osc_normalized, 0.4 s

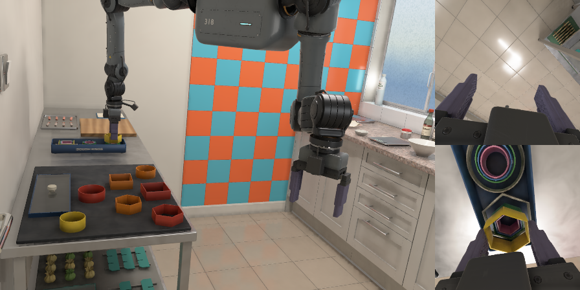R -19 -648 72, 0 -1 -100, -56 -83 0, 63. L 274 421 190, 0 0 -100, 0 -100 0, 94. Base. Camera 1080 726 524, -78 -57 -26, -61 79 9

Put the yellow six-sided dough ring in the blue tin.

[-0.006, 0.002, -0.020, 0.000, 0.000, 0.000, -0.28, 0.000, 0.000, 0.000, 0.000, 0.000, 0.000, -1.00, 0.000, 0.000, 0.000]
